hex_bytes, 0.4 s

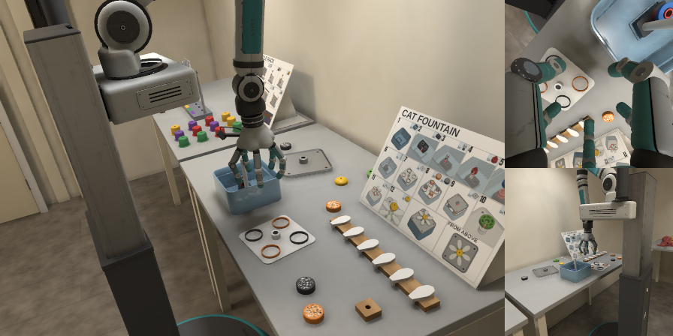R -53 533 1012, -1 100 0, 95 0 31, 95, tips 0 -61 147, 52 -17 147, 31 43 147, -31 43 147, -51 -17 147. Base. Camera 686, -6 45 89, 99 14 0

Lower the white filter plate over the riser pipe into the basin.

4BF7C89A38008008009B180089980075E83980179977B8028697648028A4841802800800800
